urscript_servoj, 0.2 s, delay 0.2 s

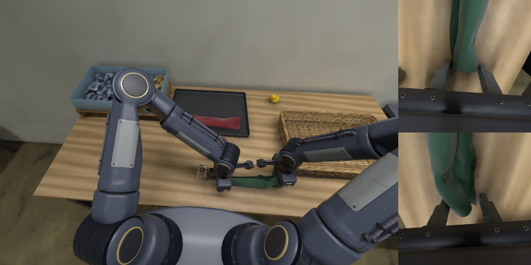R joints 21 30 9 131 -69 33 -46, 327 -287 16, 0 -12 -99, 99 11 -2, 50. L joints -10 66 42 116 -74 57 23, 293 -57 15, 0 0 -100, -99 -12 0, 48. Torso joints 568. Base. Head 5 55. Camera 45 5 711, 57 5 -82, 9 -100 0
servoj([0.3607, 0.5227, 0.1527, 2.2793, -1.2076, 0.5770, -0.8034]) # right
rq_move(140) # right
servoj([-0.1823, 1.1479, 0.7339, 2.0215, -1.2974, 0.9894, 0.3950]) # left
rq_move(144) # left
set_torso([0.568])
set_base([0.000, 0.000, 0.0000])
set_head([0.0858, 0.9595])

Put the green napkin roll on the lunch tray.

servoj([0.3617, 0.5213, 0.1549, 2.2794, -1.2020, 0.5788, -0.8077]) # right
rq_move(158) # right
servoj([-0.1825, 1.1487, 0.7332, 2.0202, -1.2951, 0.9910, 0.3934]) # left
rq_move(162) # left
set_base([0.000, 0.000, 0.0001])
set_head([0.0869, 0.9595])
